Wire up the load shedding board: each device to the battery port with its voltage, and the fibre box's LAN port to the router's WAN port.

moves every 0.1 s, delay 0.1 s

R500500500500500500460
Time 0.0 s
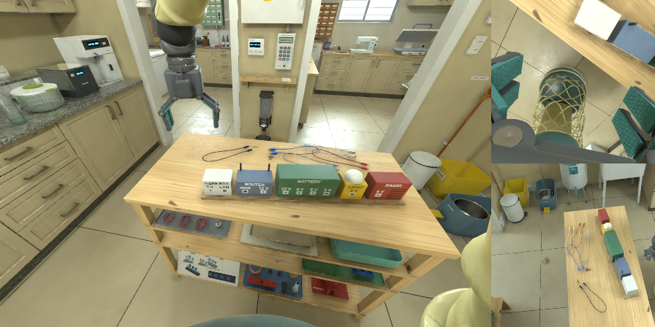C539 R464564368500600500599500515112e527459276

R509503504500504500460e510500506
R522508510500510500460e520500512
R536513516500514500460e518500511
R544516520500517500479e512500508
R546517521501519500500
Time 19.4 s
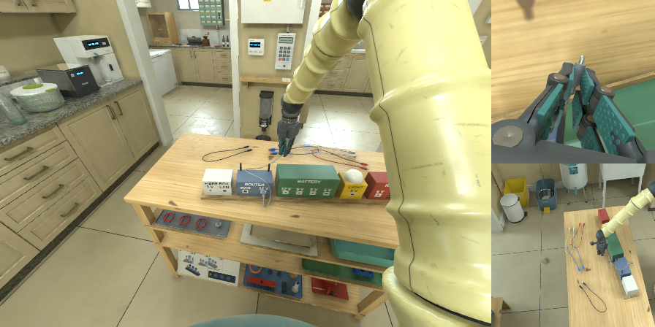C539 R545623427502600503581500441011e549492334

R479438476500493500500e494464458
R479438476501493500500e494466457
R480439475503493499500e494467453
R482440473504493498500e495468449
R483441469506493498500
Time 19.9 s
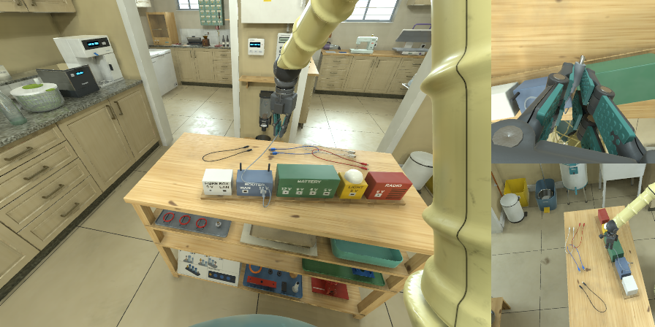C539 R534589413503600508588501453011e546472309

R485442467508493498500
R484442466508494498500
R483445468508494498500
R488461478506496499500
R494479488502498500500e509493480
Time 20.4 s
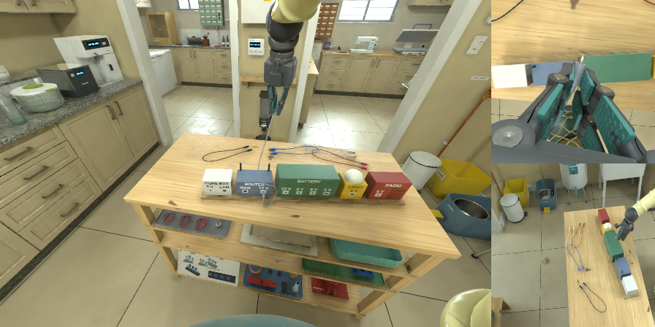C539 R525559396505597524593504464011e543457277

R497490494500499500500e540497498
R498490495501499500500e565500505
R499487494503498500500e564503506
R498485492e552504504
R495487493502499500500e542505504
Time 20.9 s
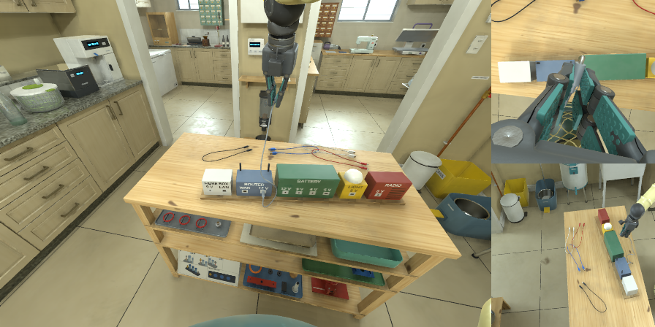C539 R523552392505596527594505467011e563455273

R495489494502499500500e536506503
R497488493502499500500e532507503
R497484488502498500500e539510503
R494478480503496500500e553515503
R493474474504495500500e557519503
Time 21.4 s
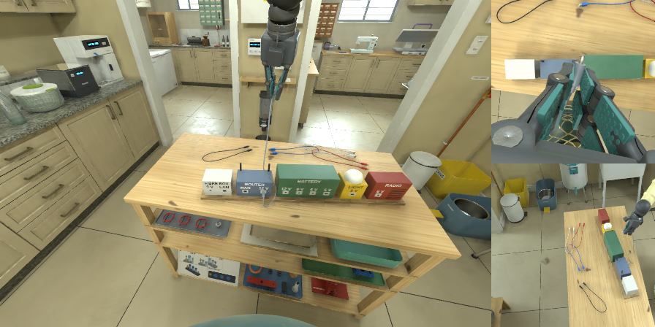C539 R522544387504595531595506470011e585459274

R496479468503494500500e555521502
R503504458499493500500e555524502
R509530452495492500500e558531508
R513549456492492500500e560544527
R515557464489493500500e558557543
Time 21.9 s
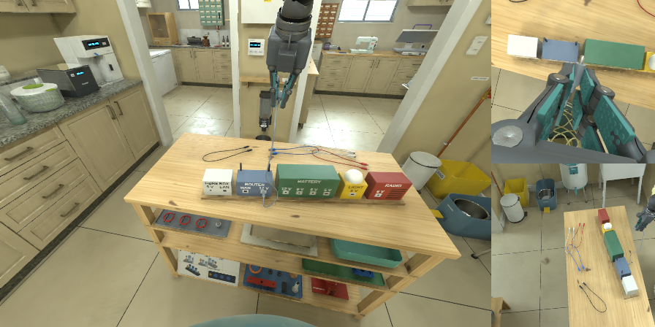C539 R523546366500595532598506482011e616471276

R516561469488494499500e554566549
R517561469488495499500e543559538
R518560467489495499500e531542520
R518559469489495499500e522531512
R516562480490495498500e514527515
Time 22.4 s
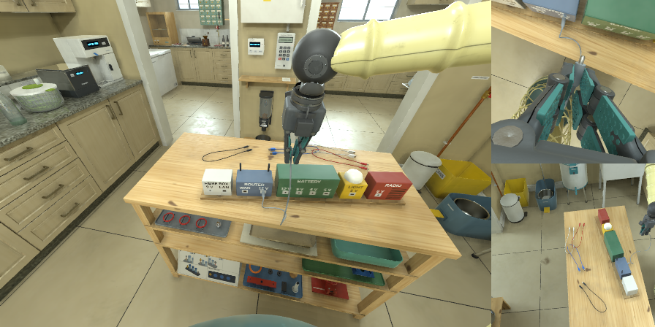C539 R532578348499599514600502492011e641500294

R514566494492496499500e508525519
R512566509495497499500e502523524
R510562521497498499500e496520528
R507558531e488512529
R506554536500500500500e485511528
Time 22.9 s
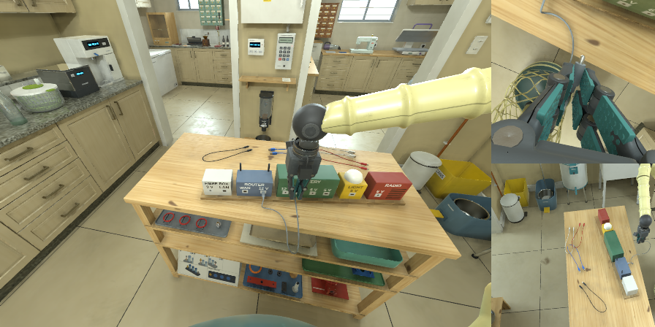C539 R539613351500600502600500498011e644513305

R505546533e487513526
R504539528e490514523
R503536523e491512520
R501534519e490513519
R499530515e491512517
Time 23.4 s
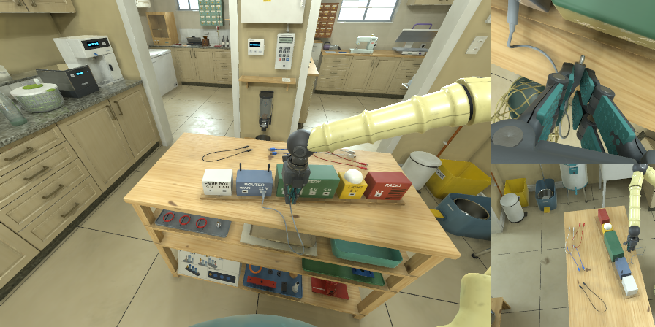C539 R542637367500600501600500498011e637520319

R499523511e493508513
R499512506e497505507
hold
hold
hold
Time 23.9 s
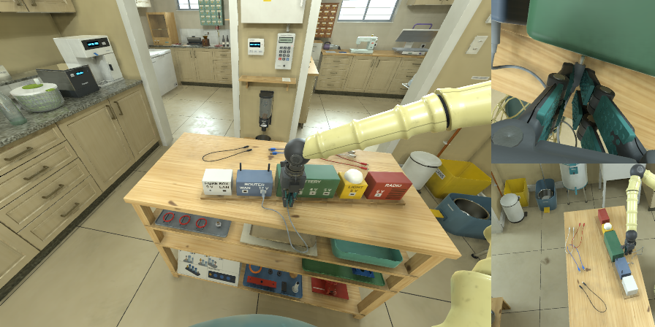C539 R542645371500600502600500497011e634525325

hold
hold
R500500500
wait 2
R499500502
R499500504
R499500505
R500499504
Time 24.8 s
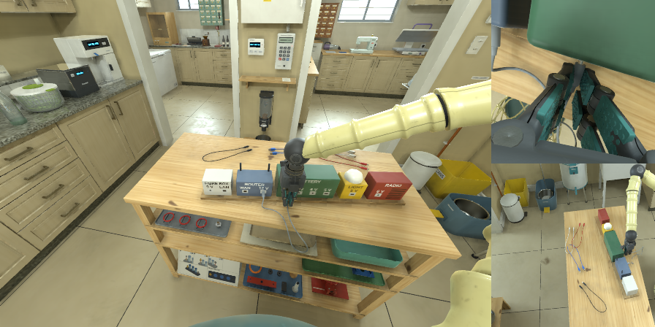C539 R542645372500600502600500497011e634525326

R500499504
R500499505
R500500506
R500499507
R500499508
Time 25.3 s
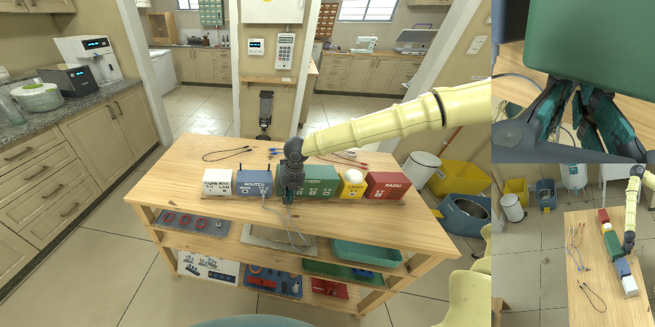C539 R542645374500600502600500497011e633525326

R499499508
R499499507
hold
R499498500
R499498498
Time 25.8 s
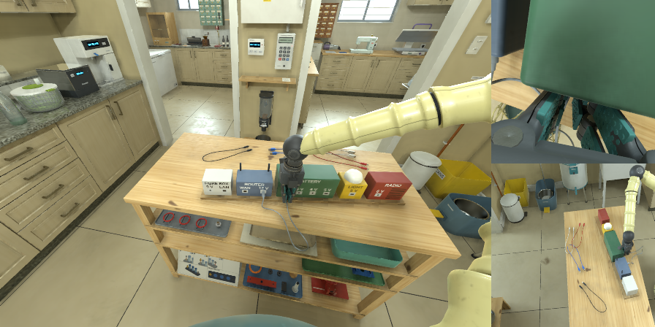C539 R542645376501600501600499497011e632525327

R499498497
hold
hold
R499498497500500500514
hold
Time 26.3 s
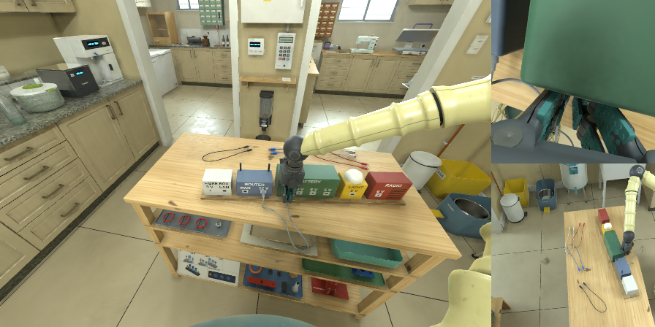C539 R542645376500600502600500497011e632524326

hold
R499500500
R500491499500501500500e504499496
R501474496500503500500e509493487
R500459493500504500500e509485481
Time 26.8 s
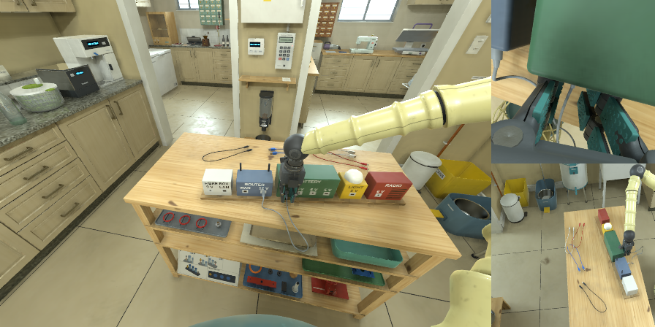C539 R542642375500600502600500496025e633524325

R498451493500506500500e507481479
R501448497500509500525e508481477
R510449502500513500500e511484475
R524459509499519500500e514491476
R537475519499524500500e516499479
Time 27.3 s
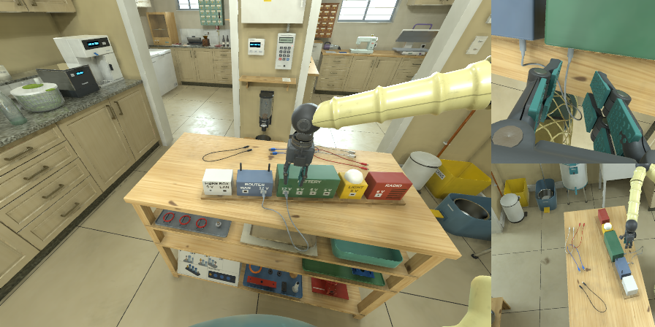C539 R545616374500600503598500478049e639515313

R545488527499527499500e517505483
R549495530500527499500e514506487
R549497530500527499500e513506489
R549498529500528499500e510506492
R548500529500528499500e508506494
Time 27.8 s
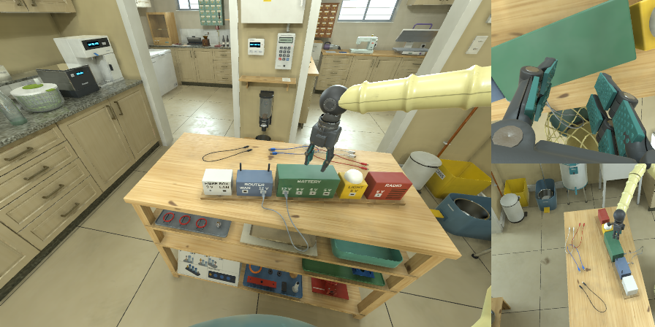C539 R570610388501600501575500434050e648517304

R548500530500527499500e505504496
R548501530500527499500e504504498
R549502530501528499500e502504501
R549502530501528499500e501504502
R549502529500527499500e499504505
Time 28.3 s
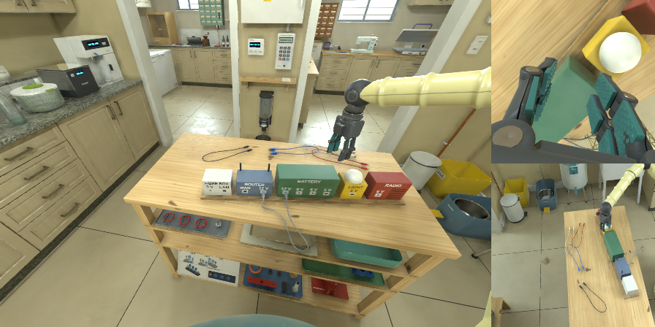C539 R596611404502600500533500406050e651520302

R550505528500526499500e498504507
R550507529501526499500e497506510
R548511529501524499500e496508513
R545518527500522499500e494511517
R540526526500518499500e494514519
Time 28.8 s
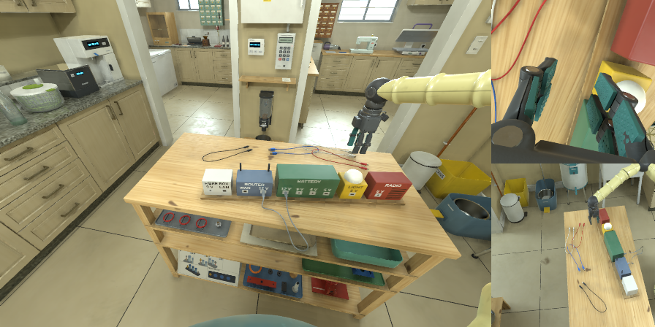C539 R623615420501600499487499401050e650524307

R535534524501514499500e494518521
R531538521501511499500e494520520
R529540519501509499500e494522520
R525535516501507499500e495521518
R519527512501506499500e497517513
